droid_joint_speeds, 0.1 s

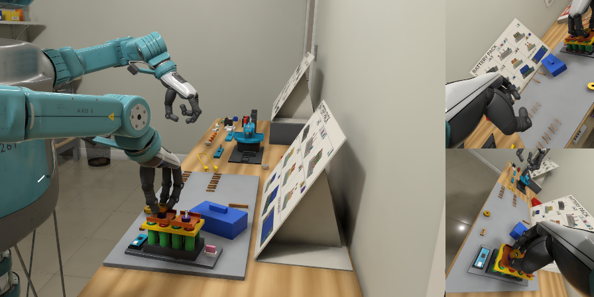R joints 106 39 -103 109 90 -44 4, 478 -65 112, 0 -1 -100, 41 91 -1, 16, tips 15 30 124, 24 60 126, 6 62 125. L joints 123 75 -103 133 76 -68 48, 436 266 198, -1 0 -100, -97 25 1, 12, tips 18 -28 107, 18 -66 108, 6 -44 74. Torso joints 282. Camera 700 -760 442, -14 95 -28, 99 15 2

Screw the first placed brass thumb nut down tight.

[0.05, -0.11, 0.00, 0.45, -1.37, -0.65, 2.55, 0.99, 0.000, 0.000, 0.000, 0.000, 0.000, 0.000, 0.000, 0.000, 0.000, 0.00, 0.00, 0.00, 0.00, 0.00, 0.00, 0.00, 0.88, 0.000, 0.000, 0.000, 0.000, 0.000, 0.000, 0.000, 0.000, 0.000, 0.000]
